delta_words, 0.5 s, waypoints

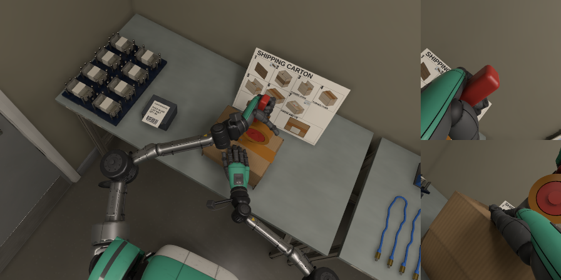R 168 1145 430, -1 75 66, -2 -66 75, 1, tips 46 97 88, 24 112 122, 6 114 124, -13 111 120, -33 104 102. L 297 858 515, 100 4 -1, -1 4 -100, 49, tips -19 25 107, 20 -40 65, 4 -37 65, -8 -32 62, -22 -77 101. Base. Camera 2122, 7 91 42, 100 -8 0

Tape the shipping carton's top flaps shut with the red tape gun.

R down 10 tipnear 2 close 1t499500501i496494502m496488503r502497501l500501499 L left 14 away 12 tipnear 1 tipright 1 open 2t501500501i500498497m500499499r500500499l501501501 B500500500
